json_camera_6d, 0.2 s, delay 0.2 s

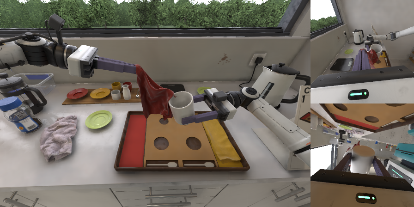R 91 29 435, -97 21 -9, 20 65 -73, 76. L -70 -113 398, 95 10 30, 18 62 -77, 2. Base. Head -3 39. Camera 465, 0 -78 -63
{"right": {"position": [0.091, 0.029, 0.435], "rotation": [0.093, 0.729, 0.678, 0.204, 0.653, -0.730], "gripper": 0.076}, "left": {"position": [-0.070, -0.113, 0.398], "rotation": [0.258, -0.781, -0.568, 0.179, 0.617, -0.767], "gripper": 0.002}, "base": [0.000, 0.000, 0.000], "head": [-0.053, 0.680]}

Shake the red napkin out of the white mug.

{"right": {"position": [0.092, 0.029, 0.434], "rotation": [0.091, 0.729, 0.678, 0.204, 0.653, -0.729], "gripper": 0.065}, "left": {"position": [-0.091, -0.079, 0.437], "rotation": [0.264, -0.785, -0.560, 0.209, 0.614, -0.761], "gripper": 0.001}, "base": [0.000, 0.000, 0.000], "head": [-0.054, 0.680]}
